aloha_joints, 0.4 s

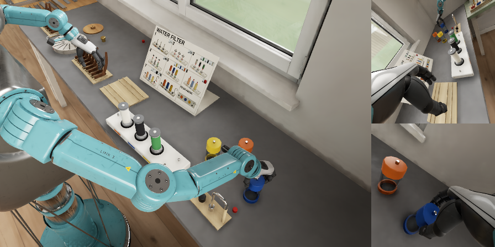R joints 44 58 -46 56 56 -41 24, 536 -587 110, 0 0 -100, 91 -42 0, 53, tips 15 9 125, 24 78 125, 7 76 127. L joints 73 73 -81 117 87 -47 -14, 422 253 234, 0 0 -100, -58 82 0, 62, tips 15 -8 125, 24 -85 126, 6 -85 126. Torso joints 384. Base. Camera 2 -773 948, 48 49 -73, 71 -70 0
[1.277, 1.268, -1.406, 2.047, 1.526, -0.821, -0.236, 0.65, 0.015, -0.008, 0.125, 0.024, -0.085, 0.126, 0.006, -0.085, 0.126, 0.769, 1.018, -0.802, 0.986, 0.979, -0.712, 0.414, 0.55, 0.015, 0.009, 0.125, 0.024, 0.078, 0.125, 0.007, 0.076, 0.127, 0.384, 0.000, 0.000, 0.000]

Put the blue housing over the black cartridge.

[1.277, 1.268, -1.406, 2.047, 1.526, -0.821, -0.236, 0.65, 0.015, -0.008, 0.125, 0.024, -0.086, 0.126, 0.006, -0.086, 0.126, 0.768, 1.018, -0.802, 0.985, 0.980, -0.712, 0.413, 0.37, 0.017, 0.039, 0.119, 0.023, 0.065, 0.123, 0.006, 0.065, 0.122, 0.384, 0.000, 0.000, 0.000]
